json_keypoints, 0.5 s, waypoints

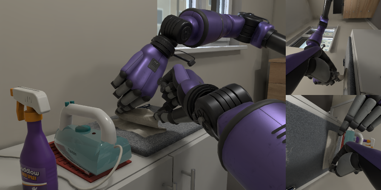R 968 -444 884, 60 -47 -64, 24 88 -42, 0, tips 26 71 218, 30 92 221, 11 78 110, -18 75 98, -39 73 89. L 841 -303 895, 56 -68 -48, 48 73 -48, 0, tips 26 -70 216, 30 -92 217, 11 -79 109, -18 -75 98, -39 -73 89. Camera 949 470 1112, -6 -98 -20, -100 7 -1
{"right": {"points": [895.4, -387.5, 961.4, 965.6, -452.5, 888.2, 970.3, -434.9, 879.9], "thumb": [25.8, 70.8, 217.7], "index": [30.2, 92.5, 220.6], "middle": [10.9, 78.5, 109.8], "ring": [-17.9, 74.7, 97.8], "little": [-38.7, 73.0, 89.0]}, "left": {"points": [774.2, -221.2, 952.6, 845.8, -295.4, 890.5, 836.2, -310.0, 900.2], "thumb": [26.2, -69.9, 216.0], "index": [29.8, -92.1, 216.9], "middle": [11.3, -79.0, 109.5], "ring": [-17.8, -74.9, 97.9], "little": [-38.5, -73.0, 89.3]}}

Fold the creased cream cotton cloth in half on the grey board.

{"right": {"points": [886.2, -397.5, 971.4, 958.1, -460.6, 898.3, 963.0, -442.7, 890.5], "thumb": [29.4, 100.0, 206.4], "index": [34.3, 60.7, 207.6], "middle": [10.9, 78.5, 109.7], "ring": [-18.4, 74.6, 97.6], "little": [-37.2, 72.2, 89.8]}, "left": {"points": [763.2, -232.4, 965.2, 837.0, -305.0, 903.7, 827.2, -319.9, 912.7], "thumb": [29.3, -91.9, 207.7], "index": [32.8, -73.2, 209.1], "middle": [10.9, -78.4, 110.0], "ring": [-17.9, -75.4, 97.4], "little": [-37.5, -72.7, 89.6]}}
